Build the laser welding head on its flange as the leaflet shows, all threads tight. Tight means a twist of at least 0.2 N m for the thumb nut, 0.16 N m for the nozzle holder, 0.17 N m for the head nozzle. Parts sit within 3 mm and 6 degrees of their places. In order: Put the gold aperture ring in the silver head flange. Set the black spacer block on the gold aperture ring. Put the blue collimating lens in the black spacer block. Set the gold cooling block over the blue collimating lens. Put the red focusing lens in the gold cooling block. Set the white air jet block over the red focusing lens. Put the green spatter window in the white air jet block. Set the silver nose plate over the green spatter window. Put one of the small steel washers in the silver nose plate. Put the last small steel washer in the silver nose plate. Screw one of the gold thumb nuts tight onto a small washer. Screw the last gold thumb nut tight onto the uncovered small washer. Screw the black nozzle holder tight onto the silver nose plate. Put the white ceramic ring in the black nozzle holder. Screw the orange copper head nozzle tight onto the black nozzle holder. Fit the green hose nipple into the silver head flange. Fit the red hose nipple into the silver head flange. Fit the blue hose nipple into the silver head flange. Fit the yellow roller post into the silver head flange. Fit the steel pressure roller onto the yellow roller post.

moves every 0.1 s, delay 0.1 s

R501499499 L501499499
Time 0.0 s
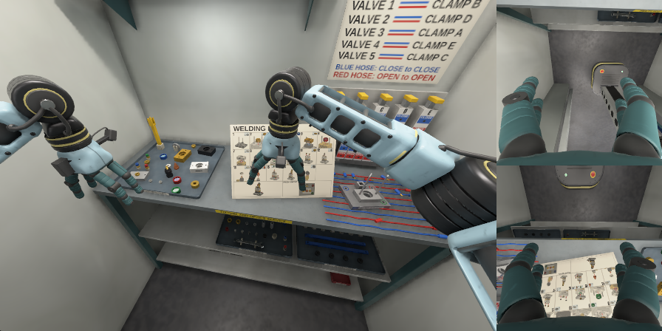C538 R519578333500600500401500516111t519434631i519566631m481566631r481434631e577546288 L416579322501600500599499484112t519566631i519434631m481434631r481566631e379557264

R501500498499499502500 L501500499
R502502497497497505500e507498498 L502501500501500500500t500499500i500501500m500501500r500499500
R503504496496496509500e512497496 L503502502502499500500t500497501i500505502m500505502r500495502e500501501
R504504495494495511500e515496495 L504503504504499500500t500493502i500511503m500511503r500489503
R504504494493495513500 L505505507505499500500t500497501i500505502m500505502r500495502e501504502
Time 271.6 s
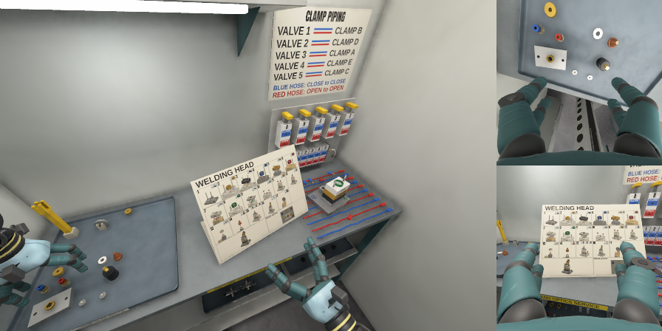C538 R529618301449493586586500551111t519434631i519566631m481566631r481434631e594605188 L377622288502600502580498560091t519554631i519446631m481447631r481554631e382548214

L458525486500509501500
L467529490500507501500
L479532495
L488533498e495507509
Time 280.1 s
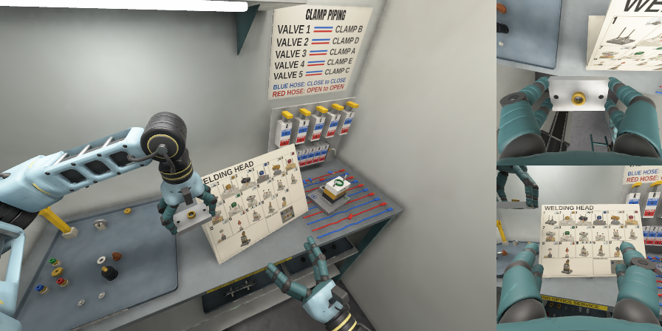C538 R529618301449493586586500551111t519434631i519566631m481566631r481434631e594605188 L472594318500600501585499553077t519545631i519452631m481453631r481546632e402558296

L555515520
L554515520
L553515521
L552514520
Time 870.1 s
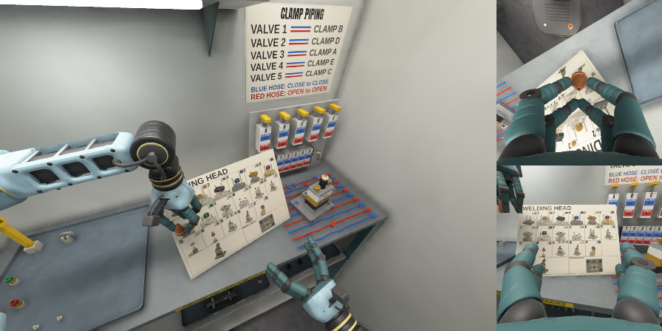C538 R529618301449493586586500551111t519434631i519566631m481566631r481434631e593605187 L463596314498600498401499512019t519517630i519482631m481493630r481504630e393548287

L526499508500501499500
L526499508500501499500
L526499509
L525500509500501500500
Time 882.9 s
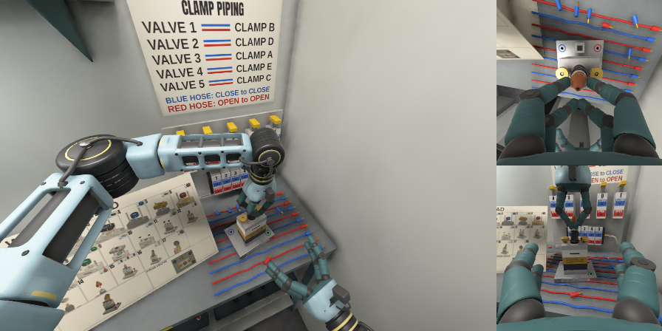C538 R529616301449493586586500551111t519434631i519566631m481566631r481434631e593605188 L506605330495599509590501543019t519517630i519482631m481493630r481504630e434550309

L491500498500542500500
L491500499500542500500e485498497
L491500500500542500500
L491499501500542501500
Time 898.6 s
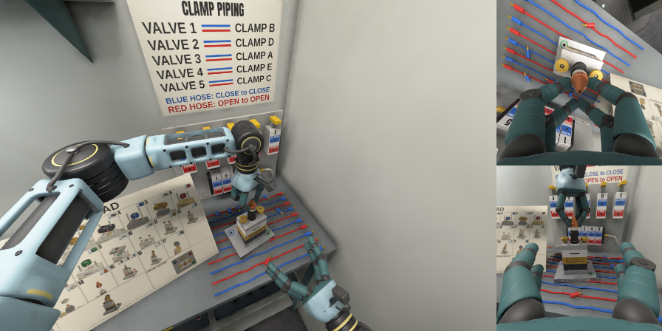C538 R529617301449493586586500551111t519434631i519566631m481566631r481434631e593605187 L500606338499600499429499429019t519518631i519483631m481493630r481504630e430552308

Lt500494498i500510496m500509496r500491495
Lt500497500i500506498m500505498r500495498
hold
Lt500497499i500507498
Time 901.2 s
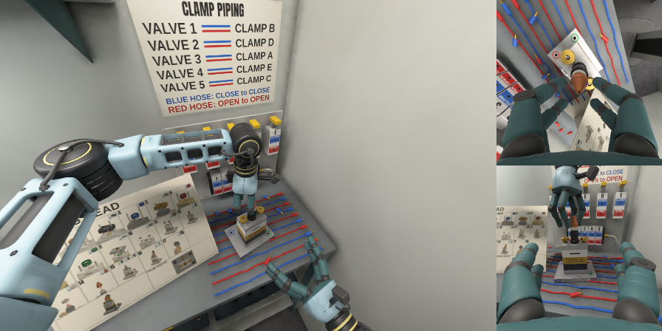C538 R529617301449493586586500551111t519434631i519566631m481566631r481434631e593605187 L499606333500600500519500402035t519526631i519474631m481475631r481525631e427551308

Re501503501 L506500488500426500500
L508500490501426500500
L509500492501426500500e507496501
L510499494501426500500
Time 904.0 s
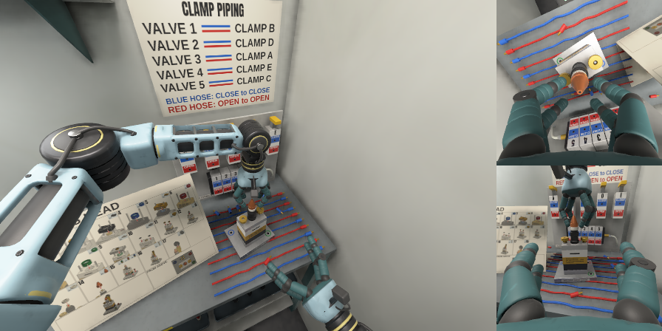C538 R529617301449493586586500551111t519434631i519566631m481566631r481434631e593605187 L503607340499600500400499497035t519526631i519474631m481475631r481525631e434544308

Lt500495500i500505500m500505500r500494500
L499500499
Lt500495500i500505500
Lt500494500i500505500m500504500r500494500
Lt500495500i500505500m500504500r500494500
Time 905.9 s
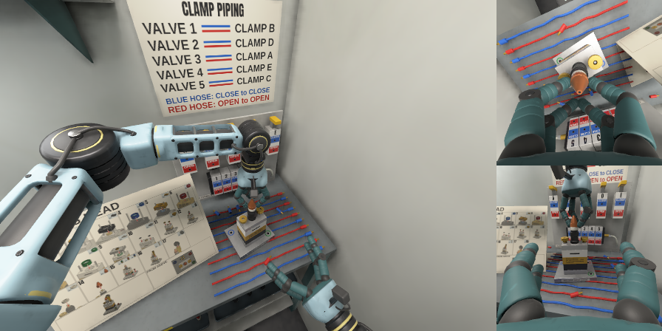C538 R529617301449493586586500551111t519434631i519566631m481566631r481434631e593605187 L503607340499600500400499497020t519518631i519482630m481493631r481504631e434544308

Lt500493497i500512495m500513493r500486493
Lt500491497i500515495m500515493r500484492
Li500514495
L500499499501504500500m500515493
L501499499500509500500
L502499498500517500500
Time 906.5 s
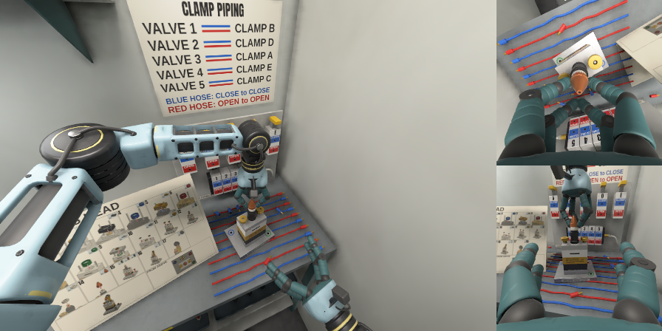C538 R529617301449493586586500551111t519434631i519566631m481566631r481434631e593605187 L504607340499600500400499502019t519518631i519483630m481493631r481504631e434544308

L503500498500523500500
L504499498500530500500
L505499497500536500500
L505499496500540500500
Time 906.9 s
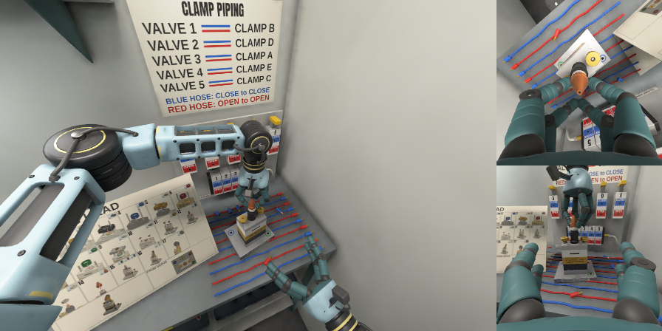C538 R529617301449493586586500551111t519434631i519566631m481566631r481434631e593605187 L505607340499600500406499534019t519518631i519483630m481493631r481504631e435545308

L505499495500542500500
L505499494500543500500
L505499494500543500500
L504499493500543500500
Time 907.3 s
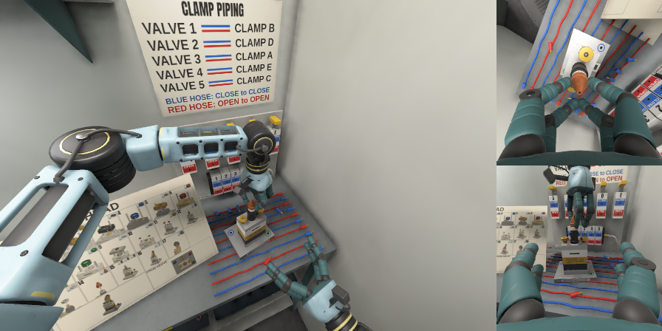C538 R529617301449493586586500551111t519434631i519566631m481566631r481434631e593605187 L507607338499600501427499568019t519518631i519483630m481493631r481504631e436546309

L503500493500543501500
L502500493500543501500
L501500493500543500500
L500500492500543500500
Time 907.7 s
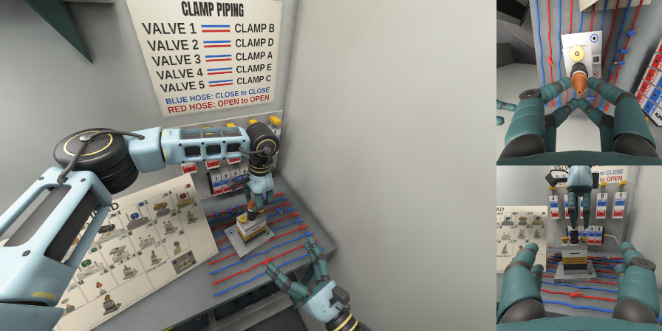C538 R529617301449493586586500551111t519434631i519566631m481566631r481434631e593605187 L508607336499600501471498596019t519518631i519482630m481493631r481504631e437547309

L499499492500543500500
L499499492500543500500e499499499
L498499492500543500500
L497499492500543500500
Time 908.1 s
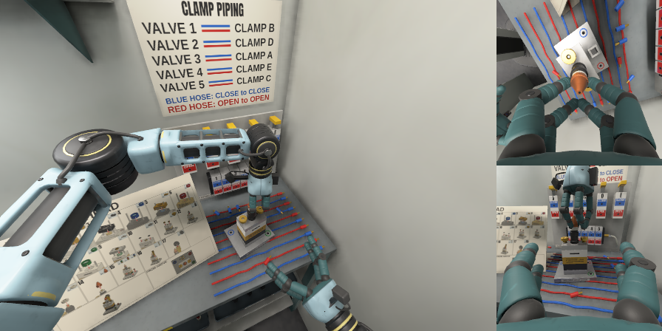C538 R529616301449493586586500551111t519434631i519566631m481566631r481434631e593605187 L509606334499600502517498599019t519518631i519483630m481493631r481504631e436546309

L497499492500543500500
L496499492500543501500
L495499493500543501500
L494499493500543501500
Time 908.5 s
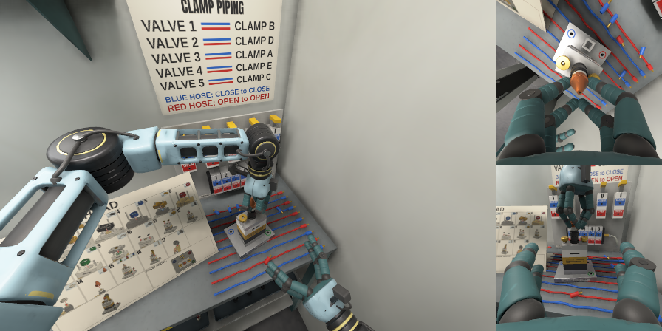C538 R529616301449493586586500551111t519434631i519566631m481566631r481434631e593605187 L508605332500600502560499580019t519518631i519483630m481493631r481504631e435546309

L494499494499543500500
L493498495499543500500
L493498496499542500500
L492499496500542500500
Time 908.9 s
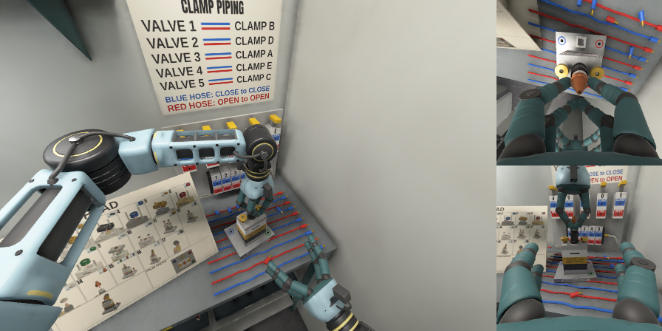C538 R529616301449493586586500551111t519434631i519566631m481566631r481434631e593605187 L506605330500600501586499550019t519518631i519483630m481493631r481504631e433547309

L492499497500543500500
L492499498500543500500
L492499499500543500500e494499499
L492499500500543500500
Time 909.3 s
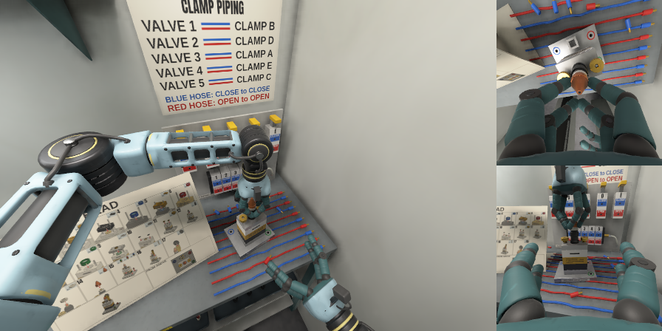C538 R529616301449493586586500551111t519434631i519566631m481566631r481434631e593605187 L504605330501600501600499506019t519518631i519483630m481493631r481504631e430548308

L492499501500543500500
L492499501500543500500
L493499502500543500500
L493499503500543501500
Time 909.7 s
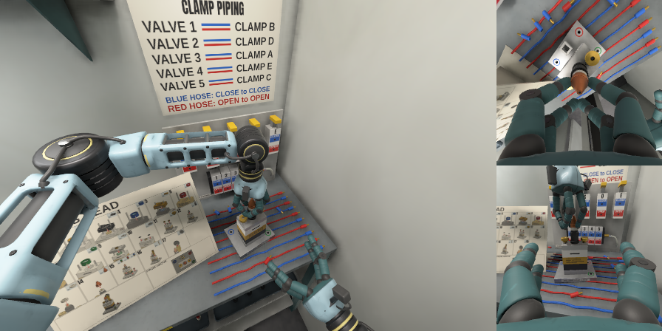C538 R529616301449493586586500551111t519434631i519566631m481566631r481434631e593605187 L502606330501600500592499461019t519518631i519483630m481493631r481504631e428549308

L493499504500543500500
L494499504500543500500
L495499504500543500500
L495499505501543500500
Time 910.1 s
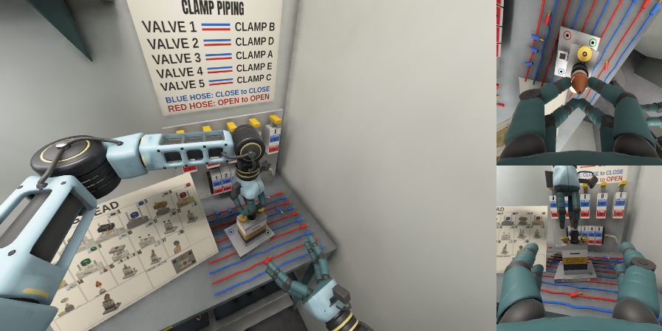C538 R529616301449493586586500551111t519434631i519566631m481566631r481434631e593605187 L500606331500600500564499424019t519518631i519483630m481493631r481504631e427550308

L496499505500543500500
L496499505500542500500
L497499506500542500500
L498499506500543500500e501499500
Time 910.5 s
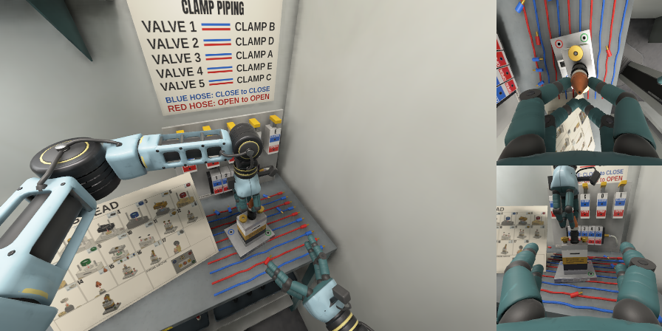C538 R529616301449493586586500551111t519434631i519566631m481566631r481434631e593605187 L498606334500600499518499402019t519518631i519483630m481493631r481504631e427551308

L499499506500543500500
L500499506500543500500
L501499506500543500500
L501499506500543500500
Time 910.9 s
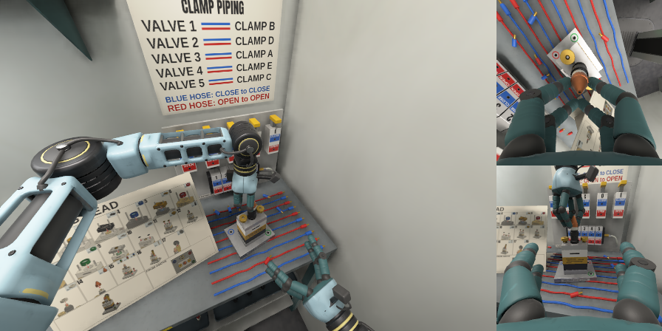C538 R529616301449493586586500551111t519434631i519566631m481566631r481434631e593605187 L498605336500600499478499403019t519518631i519483630m481493631r481504631e428550308

L502499505500542500500
L502499504500539500500
L502499503500534500500
L502499502501527500500
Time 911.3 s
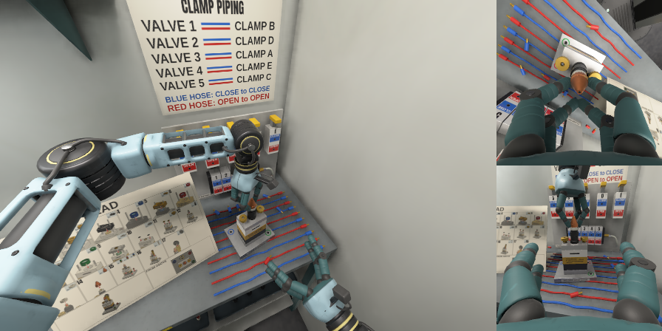C538 R529616301449493586586500551111t519434631i519566631m481566631r481434631e593605187 L499605338499600499436499423019t519518631i519482631m481493631r481504631e429551308

L501499502501520500500
L500499501500513500500
L500499500
hold
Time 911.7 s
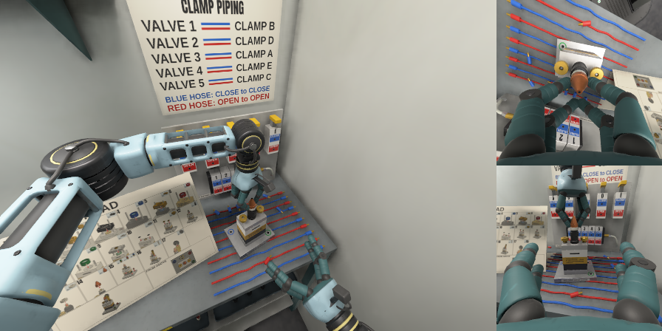C538 R529616301449493586586500551111t519434631i519566631m481566631r481434631e593605187 L500605339499600499426499433019t519518631i519482631m481493631r481504631e430551308

L499499499
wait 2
Lt500496499i500507498m500508497r500492497
Lt500501500i500501500m500499500r500499500
Lt500502500i500498500m500498500r500502500
Lt500504500i500496500m500496500r500504500
Lt500510500i500490500m500485500r500516500
Lt500508500i500490500m500484500r500519500
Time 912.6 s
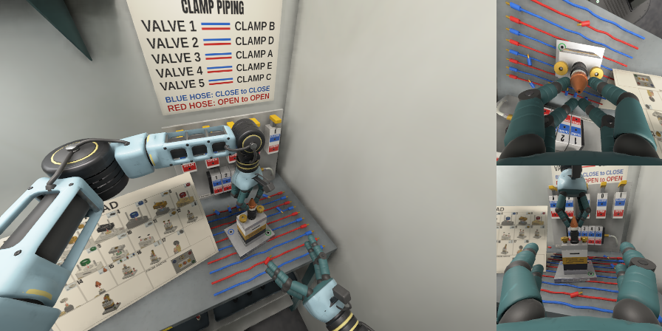C538 R529616301449493586586500551111t519434631i519566631m481566631r481434631e593605187 L500605339499600499425499433026t519521631i519479631m481490631r481507632e430551308

Lt500503500i500495500
Li500501500r500509499
Lt500498500
hold
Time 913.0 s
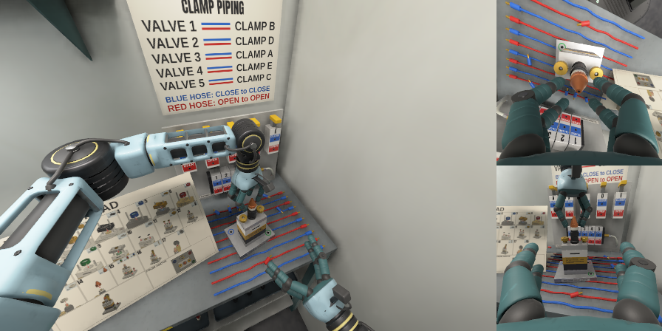C538 R529616301449493586586500551111t519434631i519566631m481566631r481434631e593605187 L500605339499600499425499433037t519526631i519473631m481475632r481524631e430551308

L499499498501496500500
L498499497501489500500
L497499496501478500500
L497500494500467500500
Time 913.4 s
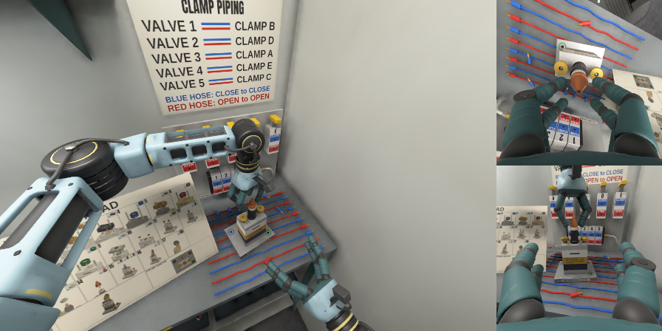C538 R529616301449493586586500551111t519434631i519566631m481566631r481434631e593605187 L499605338499600500432499427035t519526631i519475631m481474631r481525631e429551308

L496500492500454499500e495496499
L496500490500443499500
L497499489500434499500
L498499488500429500500
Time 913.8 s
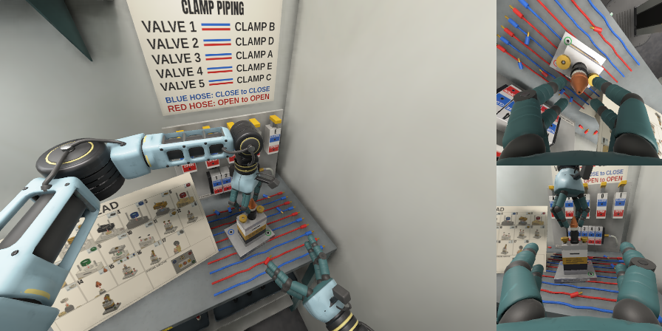C538 R529616301449493586586500551111t519434631i519566631m481566631r481434631e593605187 L499606336500600500472500404035t519526631i519475631m481474631r481525631e427551308

L500499488500427500500
L502500488500427500500
L505500488501426500500
L508500489501426499500e505495501
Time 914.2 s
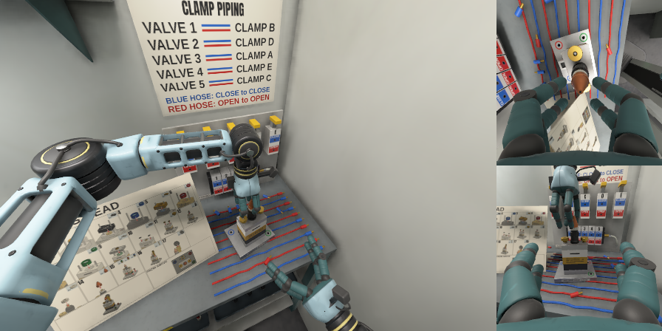C538 R529617301449493586586500551111t519434631i519566631m481566631r481434631e593605187 L499606332500600500547500412035t519526631i519475631m481474631r481525631e427550308

L510500492501426499500
L511500494500426499500
L511500496500426499500
L511499498500426500500
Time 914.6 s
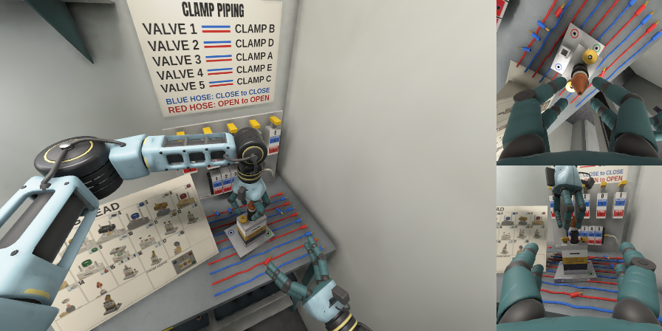C538 R529617301449493586586500551111t519434631i519566631m481566631r481434631e593605187 L502607330501600501596500473035t519526631i519475631m481474631r481525631e430550308

L511499501500426500500e513494501
L511499503501426500500
L510499505501426500500
L509499506501426499500
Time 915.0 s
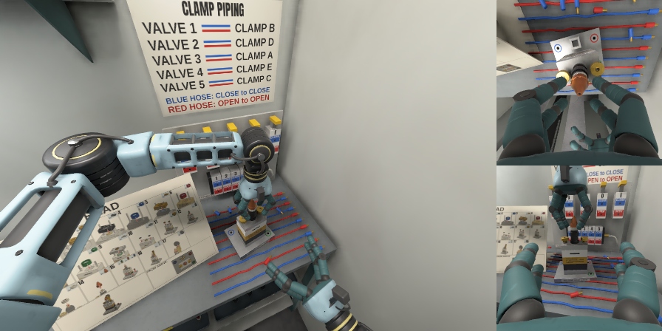C538 R529616301449493586586500551111t519434631i519566631m481566631r481434631e593605187 L506606331500600501587500550035t519526631i519475631m481474631r481525631e434547309

L507499508501426499500
L504499509501426499500
L502499510500427500500
L500499510500427500500
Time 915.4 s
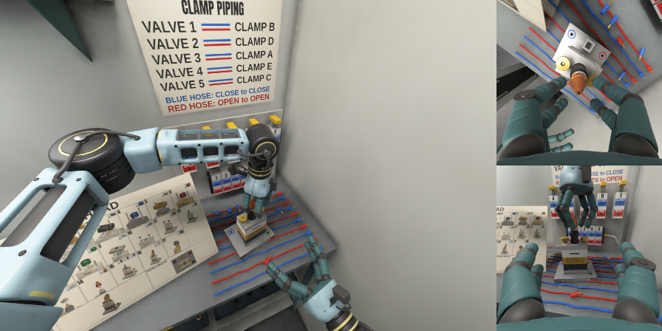C538 R529616301449493586586500551111t519434631i519566631m481566631r481434631e593605187 L508606334499600502525499597035t519526631i519475631m481474631r481525631e436546309

L497499511500426500500
L495499510501426499500
L493499509501426499500
L491500507501426500500e497493498
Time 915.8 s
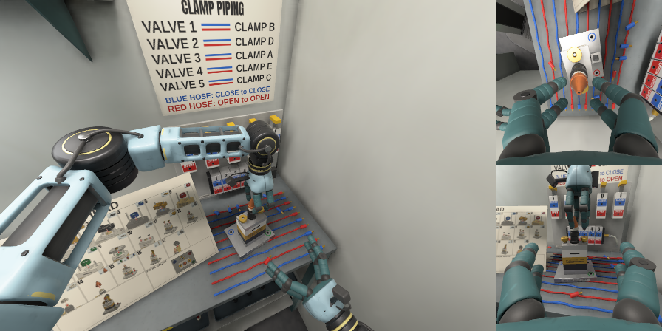C538 R529616301449493586586500551111t519434631i519566631m481566631r481434631e593605187 L507606338499600501440499580035t519526631i519475631m481474631r481525631e436546309

L490500505501430500500
L490499504500437500500
L491499502500448499500
L493499501500459499500
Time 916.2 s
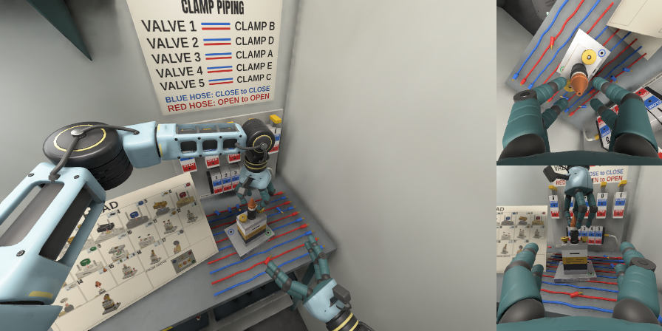C538 R529616301449493586586500551111t519434631i519566631m481566631r481434631e593605187 L504605340498600500402498522035t519526631i519475631m481474631r481525631e435543308

L495500499500472500500
L497500499500484500500
hold
hold
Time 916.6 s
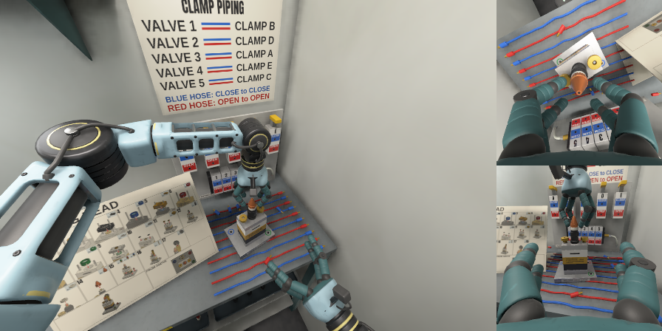C538 R529616301449493586586500551111t519434631i519566631m481566631r481434631e593605187 L503605340499600500400499498035t519526631i519475631m481474631r481525631e434543308

L499499499
hold
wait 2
L500500500t500495500i500505500m500506500r500495500
hold
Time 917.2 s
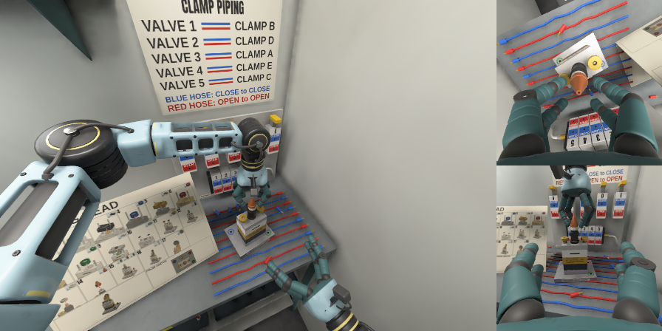C538 R529616301449493586586500551111t519434631i519566631m481566631r481434631e593605187 L503605340499600500400499497033t519525631i519475631m481475631r481525631e434543308

Li500505500m500506500
Lt500495500i500505500m500506500r500495500
L499499499i500505500m500506500r500496500
Lt500495500i500505500m500506500r500496500
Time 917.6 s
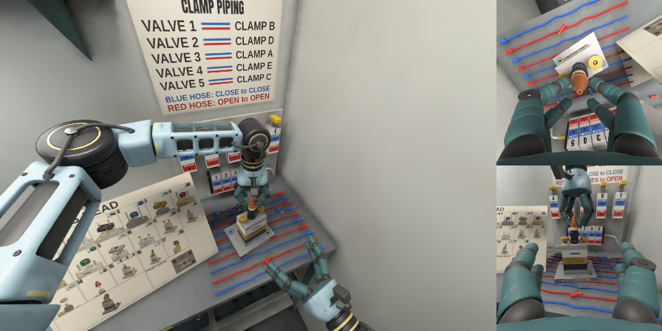C538 R529616301449493586586500551111t519434631i519566631m481566631r481434631e593605187 L503605340499600500400499497022t519519631i519481631m481484631r481518631e434543308

Lt500501500i500500499m500506500r500496500
Lm500506500r500496501
Li500500499m500506499r500496500
Lm500506500r500495500
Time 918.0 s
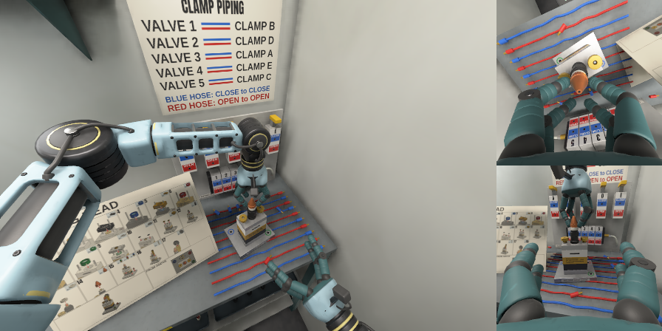C538 R529616301449493586586500551111t519434631i519566631m481566631r481434631e593605187 L503605340499600500400499497024t519520631i519480631m481490631r481514631e434543308

Lm500506500r500494500
Lm500505500
Lr500495500
Lr500494500
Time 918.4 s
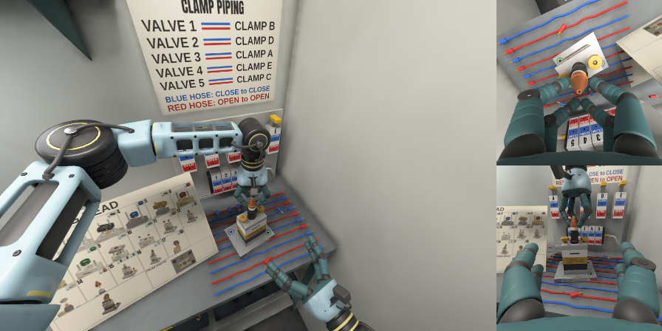C538 R529616301449493586586500551111t519434631i519566631m481566631r481434631e593605187 L503605340499600500400499497024t519520631i519480631m481495632r481509632e434543308

Lt500496499i500505499m500506497r500494497
Lt500490496i500515495m500515492r500486492
Lt500486495i500521492m500521488r500481489
Lt500490497i500516494m500517491r500485492
Lt500490497i500516494m500517491r500484492
Li500517493m500517490r500484491
